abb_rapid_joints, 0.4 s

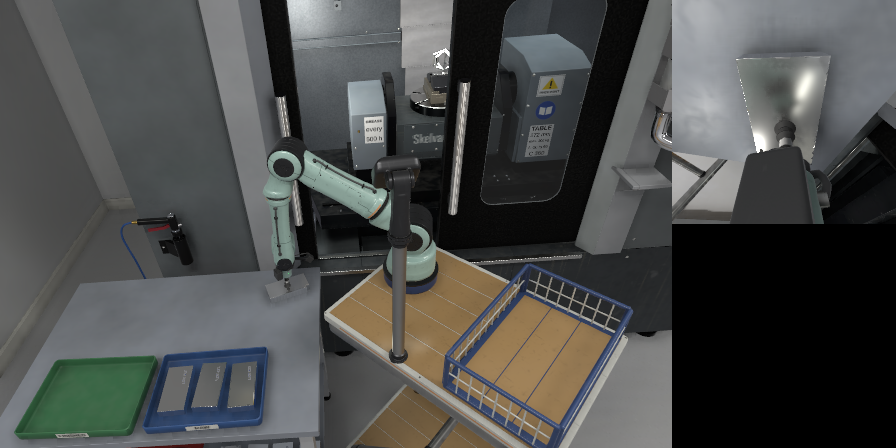R joints -34 51 1 125 -17 0 -26, 663 139 26, 5 4 -100, 97 -22 4, 0. Camera -375 842 1208, 58 -55 -60, -72 -69 -7
MoveAbsJ [-33.9,51.4,0.6,124.8,-17.2,0.1,-25.8], vmax, fine, tool0;
g_MoveTo 0.0;

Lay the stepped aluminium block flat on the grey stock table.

MoveAbsJ [-33.8,51.9,0.6,124.8,-17.2,-0.8,-25.9], vmax, fine, tool0;
g_MoveTo 40.0;
